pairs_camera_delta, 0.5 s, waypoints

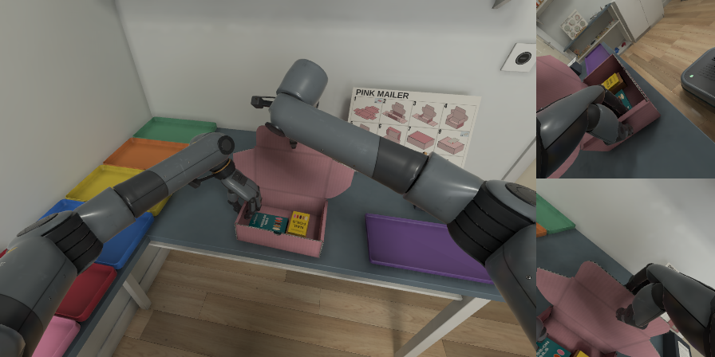R 69 -103 670, 2 71 70, 18 -69 70, 16, tips 17 30 123, 25 63 125, 6 63 124, -14 63 121. L -74 99 747, -8 73 67, -97 -23 13, 4, tips 17 -40 123, 25 -60 125, 6 -60 124, -14 -60 120. Base. Head 9 41. Camera 1402, 0 -75 -66

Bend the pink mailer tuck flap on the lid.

R: position x=+0 y=-13 z=-11 rotation rx=+6.5 ry=+2.3 rz=+0.4 grip=+1 thumb thumb_x=+0 thumb_y=+0 thumb_z=+0 index index_x=+0 index_y=+1 index_z=-1 middle middle_x=+0 middle_y=-1 middle_z=+0 ring ring_x=+0 ring_y=+0 ring_z=+0 | L: position x=+0 y=+3 z=+3 rotation rx=-0.1 ry=-0.2 rz=+0.1 grip=-4 thumb thumb_x=+4 thumb_y=-27 thumb_z=-13 index index_x=-2 index_y=+17 index_z=-7 middle middle_x=+0 middle_y=+9 middle_z=-4 ring ring_x=+0 ring_y=+4 ring_z=-1 | base forward=+0 left=+0 turn_left=+0.0 | head pan=+0.8 tilt=+0.1
